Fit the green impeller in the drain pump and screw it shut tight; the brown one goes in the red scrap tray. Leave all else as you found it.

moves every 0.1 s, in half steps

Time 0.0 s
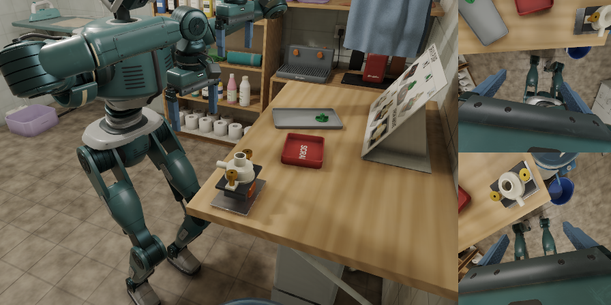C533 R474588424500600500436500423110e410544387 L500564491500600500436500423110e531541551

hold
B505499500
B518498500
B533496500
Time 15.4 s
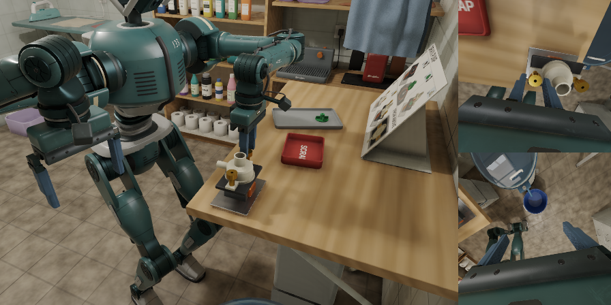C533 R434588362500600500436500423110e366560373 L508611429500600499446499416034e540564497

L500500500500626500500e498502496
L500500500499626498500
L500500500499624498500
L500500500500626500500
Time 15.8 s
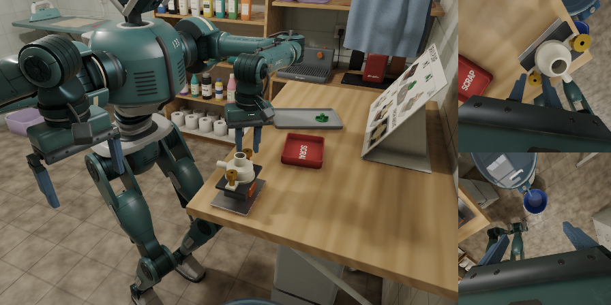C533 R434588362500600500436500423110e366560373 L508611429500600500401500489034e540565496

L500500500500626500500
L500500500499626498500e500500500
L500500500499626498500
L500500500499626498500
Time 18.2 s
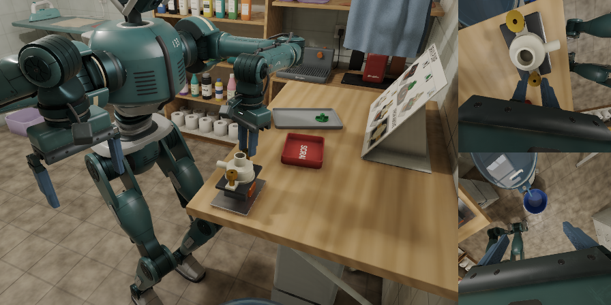C533 R434588362500600500436500423110e366560373 L508611429500600499430501572026e540566496

L501500502503374501500e501494502
L501500502503374501500
L501500502501374502500
L501500502501374502500e502496504
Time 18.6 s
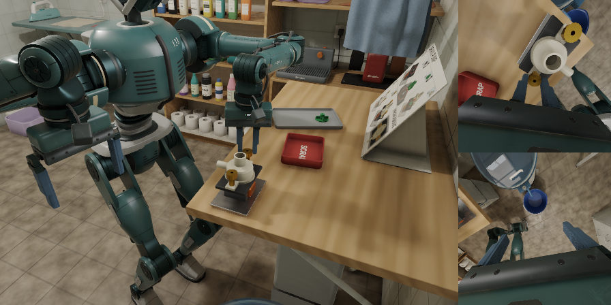C533 R434588362500600500436500423110e365559373 L508611429500600499400500490026e540565496

L501500502502374504500
L501500502502374504500e501492502
L501500502501374502500
L501500502501374502500
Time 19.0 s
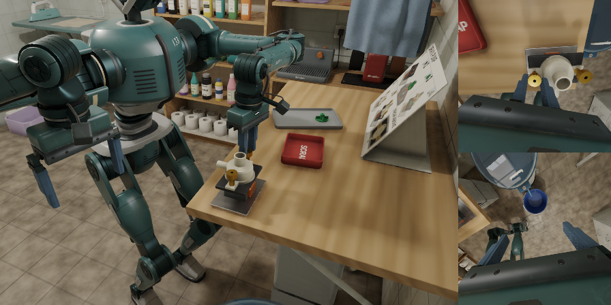C533 R434588362500600500436500423110e365559373 L508611429500600500446500416026e540564496

L501500502501374502500e498490501
L501500502501374502500
L501500502500374500500
L501500502500374500500
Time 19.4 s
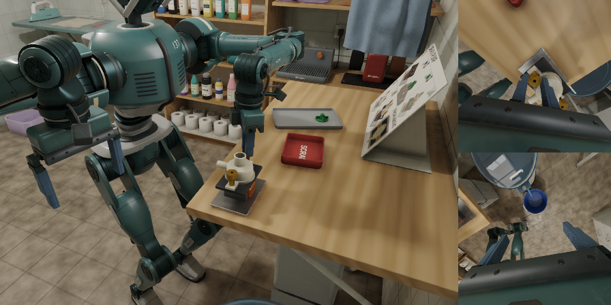C533 R434588362500600500436500423110e366560373 L508611429500600499532500405026e539563496

L501500502501382502500
L501500502500424500500
L501500502502470499500
hold
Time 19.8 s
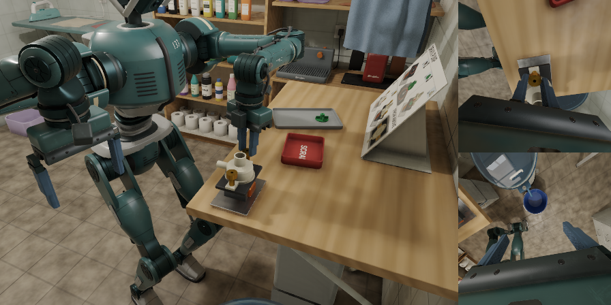C533 R434588362500600500436500423110e366560373 L508611429500600499570500428026e539562496

hold
L501500502500550500515e501494502
L501500502500600500507
L500500500500624500500
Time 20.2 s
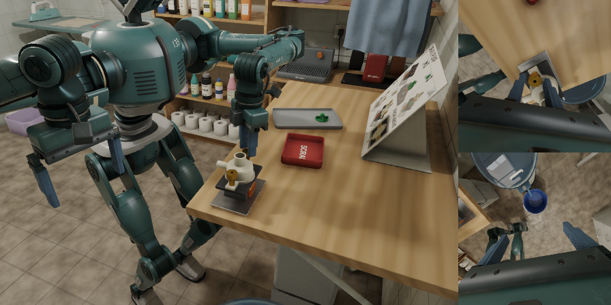C533 R434588362500600500436500423110e366560373 L508611429500600499532499405033e540562497

L500502500500626500500
L500500500500626500500
L500500500499626498500e500502500
L499500498499626498500
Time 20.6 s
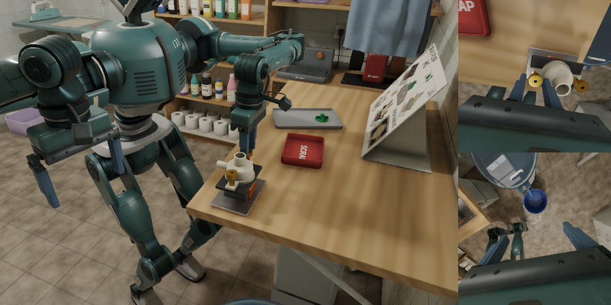C533 R434588362500600500436500423110e365560373 L508611429500600499446499416033e540564496

L499498498500626500500
L500500500500626500500
L500500500500626500500e500500500
L500500500499626498500
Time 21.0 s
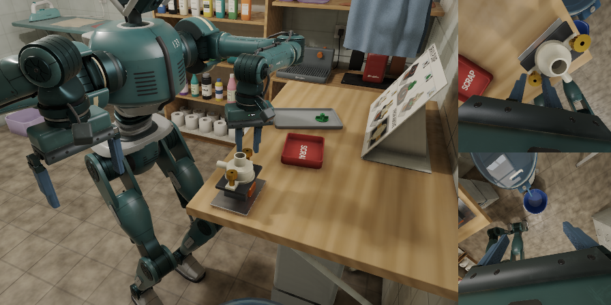C533 R434588362500600500436500423110e366560373 L508611429499600500401499490033e540565496

L500498500497626499500
L498502501500626500500
L500500500500626500500
L500500500499626498500e500500500
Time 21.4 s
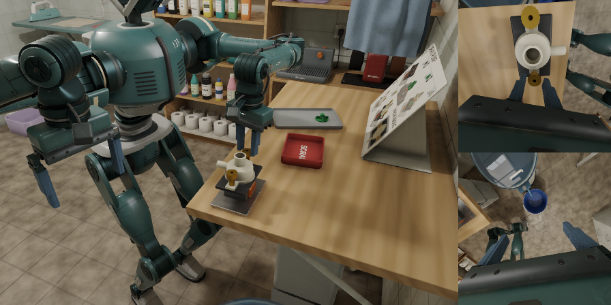C533 R434588362500600500436500423110e366560373 L508611429499600500430500571033e539567496

L500500500499626498500
L500500500499626498500
L500500500500626500500
L500500500500626500500e501500502
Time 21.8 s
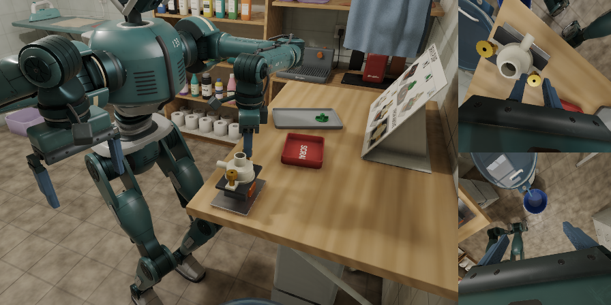C533 R434588362500600500436500423110e365560373 L508611429500600500512500599033e539567496

L500500500500626500500
L500500500497624499500
L500500500497626499495
L500500500500626500500e500502500
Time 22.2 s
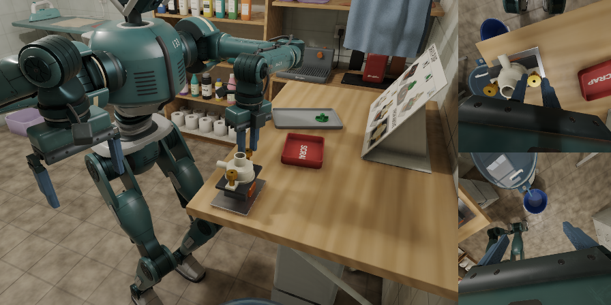C533 R434588362500600500436500423110e366560373 L508611429500600499585501552028e540568496

L500500500500610500488
L500500500500526500500
L500500500500434500500e501496502
L500500500500384500500
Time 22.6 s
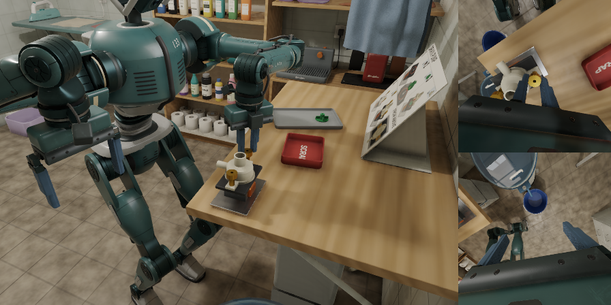C533 R434588362500600500436500423110e365560373 L508611429499600500585501552025e539568496

L500500500500374500500
L502500499501374502490e501496502
L503500501501374502500
L503500501501374502500
